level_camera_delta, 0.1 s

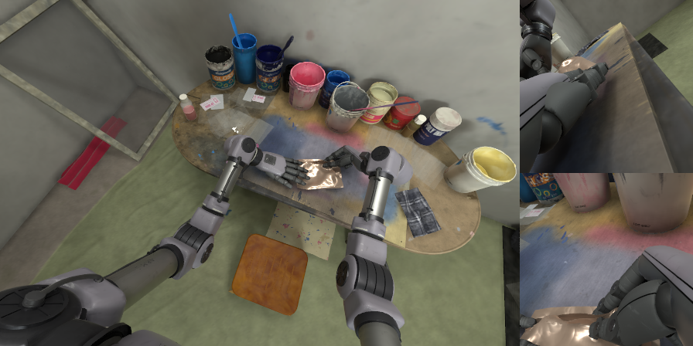R 243 672 356, -74 67 -3, 18 24 95, 0, tips 16 37 126, 21 51 126, 5 46 124, -12 43 56, -28 40 51. L 76 733 313, 30 95 -7, -92 31 23, 30, tips 56 -104 74, 30 -143 97, 5 -154 101, -20 -145 98, -44 -123 85. Base. Camera 1197, 0 91 42, 100 0 0

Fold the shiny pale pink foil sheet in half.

R501498498500500500500t499500497i500508500m500514501r500498506l500500505 L499505498501500505497t500501500i500503503m500503504r500501501l500501501 B500500500
